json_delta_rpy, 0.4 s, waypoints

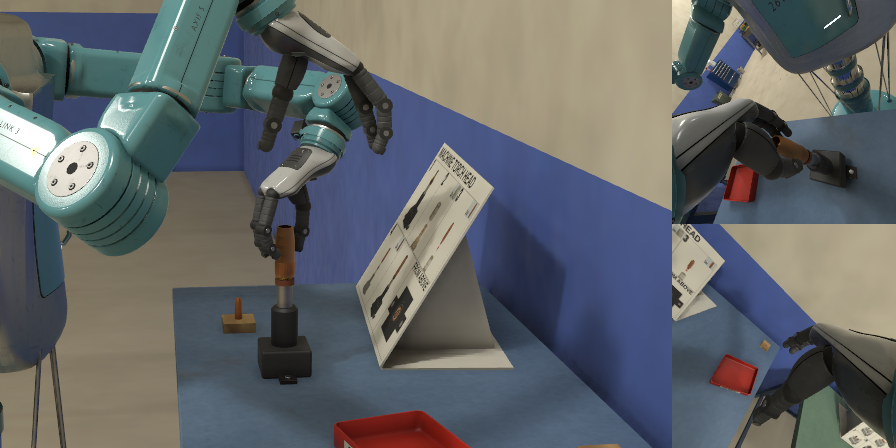R 457 -336 376, 0 0 -100, 100 0 0, 96, tips 15 -12 123, 24 105 124, 6 106 125. L 450 -1 182, 0 -1 -100, 75 66 -1, 38, tips 15 -20 124, 24 -73 125, 6 -73 125. Base. Camera 302 -1497 545, 14 97 -22, 99 -14 2

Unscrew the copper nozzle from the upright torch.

{"right": {"position": {"x": -0.2, "y": -0.3, "z": 0.0}, "rotation": {"roll": 0.1, "pitch": 0.0, "yaw": 0.0}, "thumb": {"thumb_x": -0.1, "thumb_y": 0.1, "thumb_z": 0.0}, "index": {"index_x": -0.8, "index_y": 0.2, "index_z": -0.1}, "middle": {"middle_x": -0.5, "middle_y": 0.0, "middle_z": 0.0}}, "left": {"position": {"x": 0.6, "y": -0.5, "z": 0.4}, "rotation": {"roll": 0.6, "pitch": 0.0, "yaw": -44.8}, "thumb": {"thumb_x": -0.1, "thumb_y": -0.1, "thumb_z": 0.0}, "middle": {"middle_x": 0.0, "middle_y": -0.2, "middle_z": -0.4}}}
